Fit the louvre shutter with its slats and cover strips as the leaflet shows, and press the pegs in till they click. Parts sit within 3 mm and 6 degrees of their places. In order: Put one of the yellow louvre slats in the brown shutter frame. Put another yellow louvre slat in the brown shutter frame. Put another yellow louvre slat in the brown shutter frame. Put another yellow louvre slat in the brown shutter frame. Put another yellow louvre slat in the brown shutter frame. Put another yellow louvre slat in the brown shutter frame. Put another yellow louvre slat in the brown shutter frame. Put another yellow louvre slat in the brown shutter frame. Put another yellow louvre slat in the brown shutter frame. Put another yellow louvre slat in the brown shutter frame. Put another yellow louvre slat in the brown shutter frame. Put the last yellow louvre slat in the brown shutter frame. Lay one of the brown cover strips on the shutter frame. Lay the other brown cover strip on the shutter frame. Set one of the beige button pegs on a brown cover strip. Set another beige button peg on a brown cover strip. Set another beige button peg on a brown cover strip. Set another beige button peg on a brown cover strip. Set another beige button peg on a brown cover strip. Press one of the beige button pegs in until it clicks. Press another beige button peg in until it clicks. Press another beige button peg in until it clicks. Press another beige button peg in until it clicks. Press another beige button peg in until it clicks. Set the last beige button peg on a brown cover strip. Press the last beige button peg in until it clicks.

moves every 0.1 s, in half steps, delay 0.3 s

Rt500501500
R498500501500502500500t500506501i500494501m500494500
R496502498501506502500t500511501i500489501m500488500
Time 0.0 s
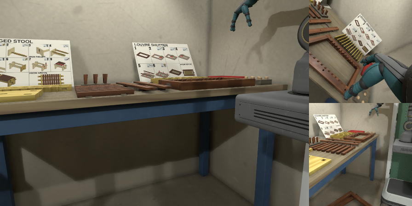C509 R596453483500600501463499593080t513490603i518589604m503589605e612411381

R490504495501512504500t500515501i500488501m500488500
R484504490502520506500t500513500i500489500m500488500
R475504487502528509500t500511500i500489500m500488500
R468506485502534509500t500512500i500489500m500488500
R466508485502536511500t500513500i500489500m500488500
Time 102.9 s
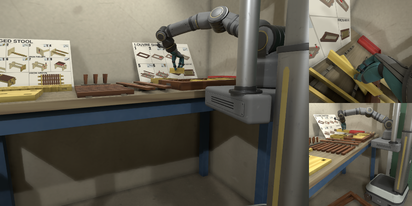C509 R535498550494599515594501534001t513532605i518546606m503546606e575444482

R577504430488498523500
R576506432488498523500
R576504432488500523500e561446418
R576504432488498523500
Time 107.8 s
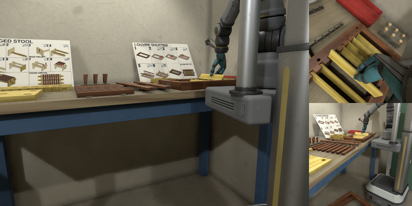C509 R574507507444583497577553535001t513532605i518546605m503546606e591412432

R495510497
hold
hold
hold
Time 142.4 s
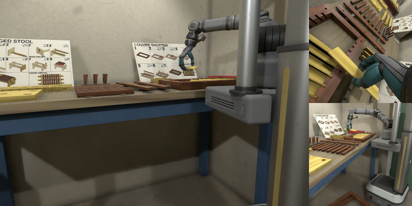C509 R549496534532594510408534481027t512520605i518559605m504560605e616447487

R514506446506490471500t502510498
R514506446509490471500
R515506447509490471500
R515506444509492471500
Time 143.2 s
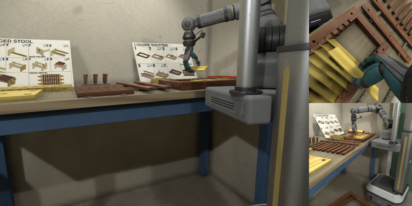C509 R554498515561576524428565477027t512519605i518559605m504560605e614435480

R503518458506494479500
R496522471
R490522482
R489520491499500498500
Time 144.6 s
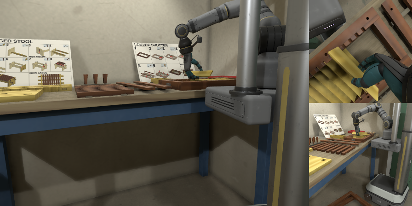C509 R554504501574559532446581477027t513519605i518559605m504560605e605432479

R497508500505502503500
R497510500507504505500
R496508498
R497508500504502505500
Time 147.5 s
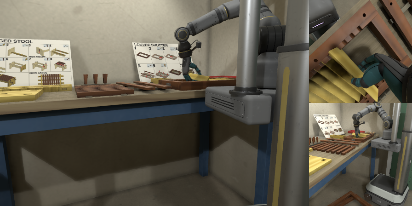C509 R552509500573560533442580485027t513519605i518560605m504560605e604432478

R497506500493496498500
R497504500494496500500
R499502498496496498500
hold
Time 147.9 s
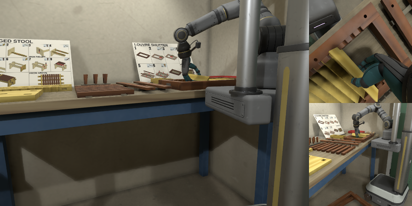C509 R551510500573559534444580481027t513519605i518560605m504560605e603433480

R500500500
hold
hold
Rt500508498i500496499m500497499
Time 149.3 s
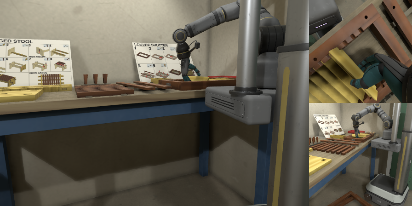C509 R551510500573559534445580478037t513515605i518565605m504565605e602434480

hold
R500498500
R499496498
R496494498
R495492497
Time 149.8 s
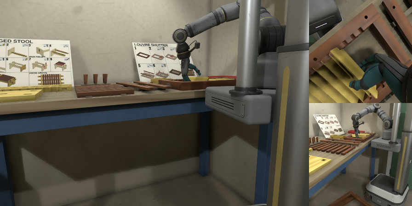C509 R551510500573559534445580478043t513511605i518567605m504567605e602434480

R492492497e498504504
R492492497
R492492497
R492492497
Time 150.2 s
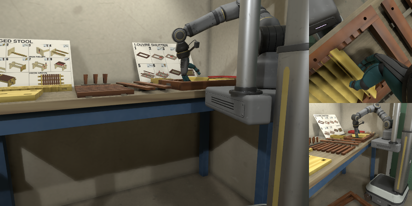C509 R550509499573559534445580478043t513511605i518567605m504567605e602434480

R492492497
hold
R497496500
hold
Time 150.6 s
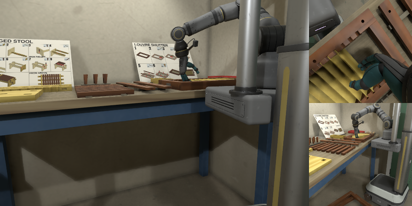C509 R548508498573559534445580478043t513511605i518567605m504567605e601434481

hold
hold
R498486501501504502500t500505500i500497500m499497500
R497468500501510502500t500511500i500492500m499491500
R493446498505518503500t499514500i500488500m500488500
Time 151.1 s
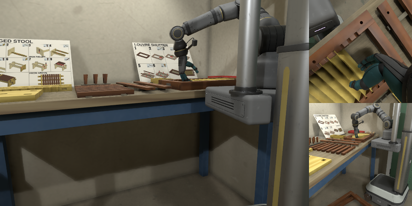C509 R547507498573559534445580478043t513511605i518567605m504567605e600434481

R490432501507526505500i500488500m500488500
R487440509512534505500t500504499i499497500m500498500
R484456519514540507500i500498500m500498500
R484476524518544506500t500502499i500499499m500499499e482498497
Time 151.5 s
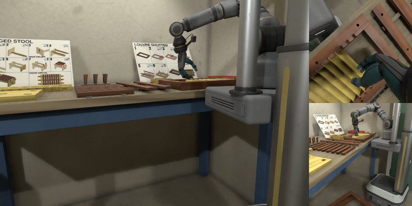C509 R546500498575560529442580484021t513523605i518557605m504557606e600431478

R485488529518544506500t500506499i500495499m500496499
R487494530519544507500t500499500i500499500m500499500
R487496530519544507500t500502500i500498500m500499500
R485496532519544507500t500499501i500500501
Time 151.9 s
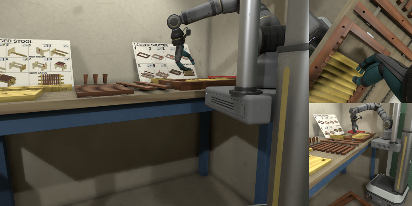C509 R544494500578560517438578504017t513525604i518555605m503555605e598430476

R485498532519544507500t500502500i500499500
R485498534519544507500t501506498i500496499m500497499
R486498533519544507500t500499500i499500500m500499500
R486496533519544507500i500501500
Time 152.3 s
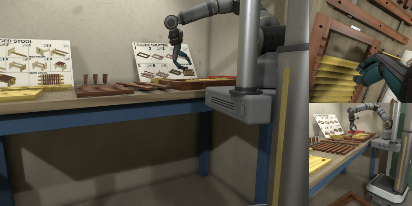C509 R541494505578562503440574529014t513527604i518553605m503553605e595430476

R487496530519544507500
R487496530519544507500e481510506
R487496530519544507500e481512506
R488496532521544506500e481512506
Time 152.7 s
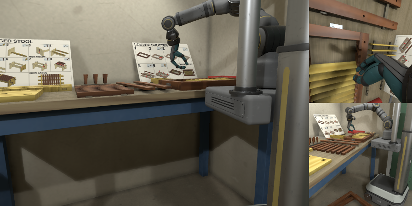C509 R538494511575566490448567552012t513527604i517552605m503552605e591431477

R488496532522544507500
R488498532521544509500
R487498530521544509500
R488498529521544509500
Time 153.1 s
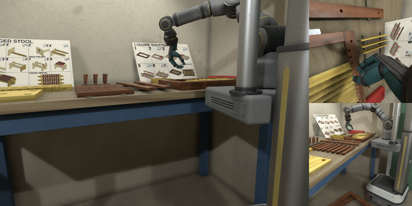C509 R535493515568570479462558572014t513526604i518553605m503552605e587433478

R491498529521544509500
R491500529522542510500
R490500528522542510500
R487502527522542510500
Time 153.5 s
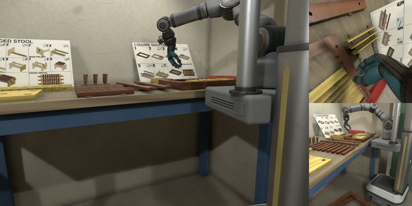C509 R532493521556577470483546587014t513526604i518553605m503552605e583435478

R488502526522542510500
R490502528523542509500
R491502526525542510500
R494502527525542510500e488514505
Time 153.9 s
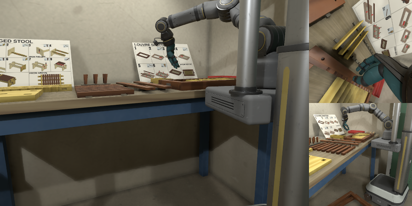C509 R530494526543584468504534594014t513526604i518553605m503552605e579437478

R493502525523542512500
R493504525523540512500
R491504523525540510500
R490504522526540512500
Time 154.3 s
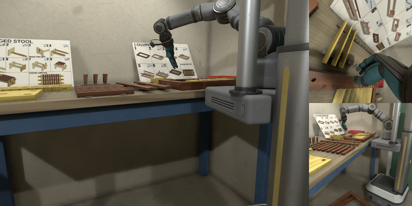C509 R528495530530591471527521594014t513526604i518553605m503552605e577439479

R490504522526540512500
R490506522526540512500
R490506522526540512500
R490506522526540512500
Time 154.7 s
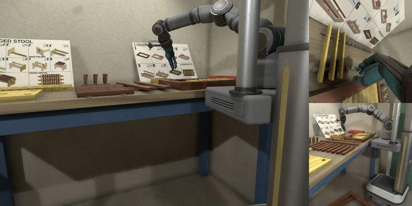C509 R525496534518596479548510587014t513526604i518553605m503552605e574441479

R491506523526540512500
R491508523526540512500
R490506525526540512500
R488508523526540512500
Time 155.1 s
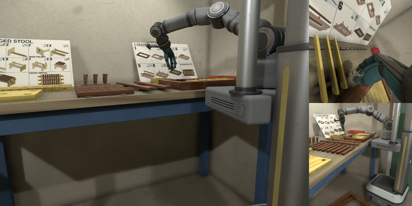C509 R523497539507599491567502574014t513526604i518553605m503552605e570444478

R488508523526540512500
R488510523526540512500
R487514522525540510500
R489528520522534510500
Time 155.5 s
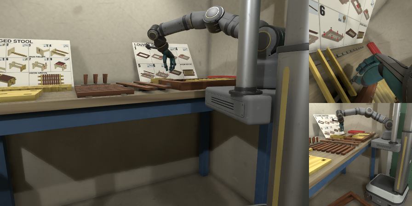C509 R521498543501600504581497558014t513526604i518553605m503552605e566447478

R493540517518528508500
R498534513
hold
hold
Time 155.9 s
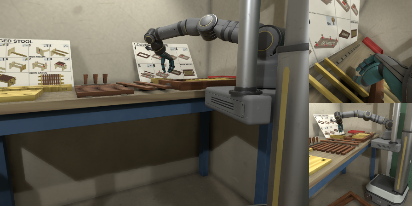C509 R519502547497598518592496538014t513526604i518553605m503552605e560455478

hold
R501510502
R500522503
R500522503
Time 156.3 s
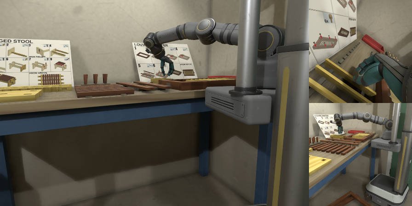C509 R518505548496598522594496534014t513526604i518553605m503552605e558459478

hold
hold
hold
hold
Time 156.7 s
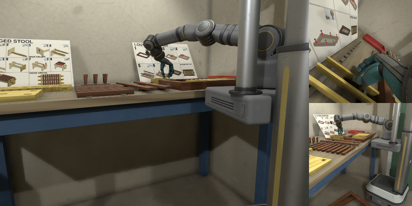C509 R518508548496598521594496534014t513526604i518553605m503552605e558461478

hold
R502502499
R503506500
R504512499
R504516499
R504516499
R503512500
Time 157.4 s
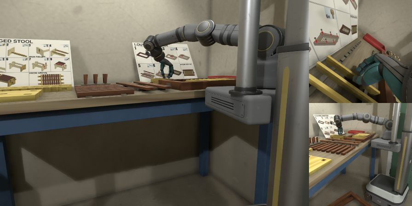C509 R518509548496598521594496534014t513526604i518553605m503552605e558461478

R501508502
R501502502
hold
hold
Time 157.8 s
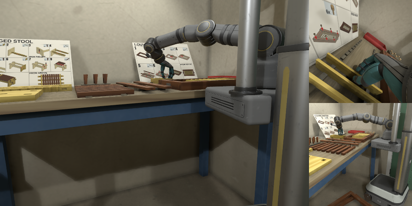C509 R518512548496598521594496534014t513526604i518553605m503552605e558461478

hold
hold
hold
R503498500
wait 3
Rt500505500i500496500m500496500
hold
Ri500496500m500495500
Rt500504500i500495500m500495500
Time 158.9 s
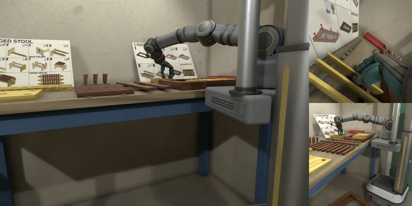C509 R518512548496598521594496534014t513526604i518553605m503552605e558461479

Rt500504500m500495500
Rt500499500i500495500m501500500
Rt500501500m500499500
Rt500506498i500498499m500498499
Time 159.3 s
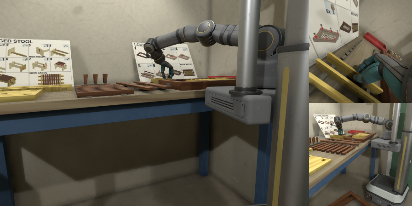C509 R518512548496598521594496534005t513530604i518548605m503548605e558461479

Rt501512497i499496498m500496499
Rt501512496m500496498
Rt501511496i499494498
Rm500495498
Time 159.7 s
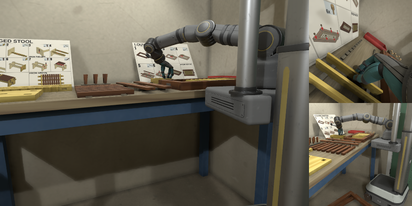C509 R518512548496598521594496534003t513530605i518545606m504546606e558461478

hold
Rt501510497
R502498499
R502496499
R502492499
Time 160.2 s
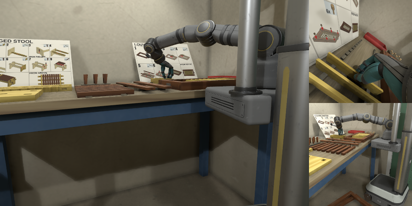C509 R518512548496598521594496534001t513532604i517546606m503546606e558461479

R501486502
R501480502
R503478500
R503470500
